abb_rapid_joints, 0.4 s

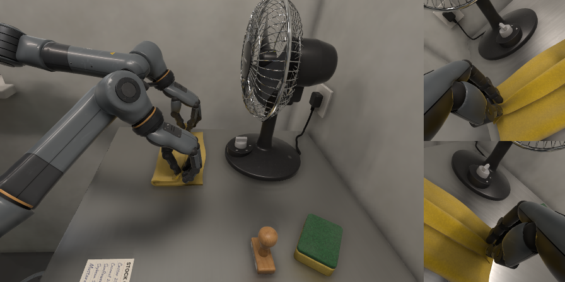R joints -3 13 -6 120 -17 -92 50, 486 -344 33, 1 0 -100, 70 -72 1, 1, tips 17 39 122, 24 55 125, 6 57 124, -14 58 122. L joints 64 -1 -59 56 42 -54 21, 632 -205 35, 1 0 -100, -70 71 -1, 1, tips 16 -38 123, 24 -54 125, 6 -56 124, -13 -57 122. Torso joints 728. Camera 192 -670 403, 65 53 -55, 66 -75 6
T_ROB_R: MoveAbsJ [-2.5,12.9,-5.9,119.8,-16.9,-92.2,50.1], vmax, fine, tool0;
T_ROB_R: g_MoveTo 0.9;
T_ROB_R: Set_thumb [16.5,38.6,122.4];
T_ROB_R: Set_index [24.2,55.5,125.1];
T_ROB_R: Set_middle [5.6,56.6,123.8];
T_ROB_R: Set_ring [-13.5,57.9,121.8];
T_ROB_L: MoveAbsJ [63.5,-0.7,-58.9,56.2,41.5,-53.6,20.9], vmax, fine, tool0;
T_ROB_L: g_MoveTo 0.5;
T_ROB_L: Set_thumb [15.8,-38.5,122.7];
T_ROB_L: Set_index [24.1,-54.5,125.3];
T_ROB_L: Set_middle [5.6,-56.5,124.3];
T_ROB_L: Set_ring [-13.5,-57.4,121.9];
Set_torso [728.3];

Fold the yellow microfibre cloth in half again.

T_ROB_R: MoveAbsJ [-2.4,12.9,-5.8,119.8,-16.8,-92.2,50.0], vmax, fine, tool0;
T_ROB_R: g_MoveTo 35.8;
T_ROB_R: Set_thumb [17.1,20.7,124.1];
T_ROB_R: Set_index [26.0,73.0,124.7];
T_ROB_R: Set_middle [5.6,72.8,124.1];
T_ROB_R: Set_ring [-15.1,71.8,121.4];
T_ROB_L: MoveAbsJ [63.5,-0.7,-59.0,56.2,41.5,-53.6,20.9], vmax, fine, tool0;
T_ROB_L: g_MoveTo 31.2;
T_ROB_L: Set_thumb [16.7,-23.0,123.2];
T_ROB_L: Set_index [26.1,-70.5,124.7];
T_ROB_L: Set_middle [5.6,-70.7,124.4];
T_ROB_L: Set_ring [-15.0,-69.6,120.8];
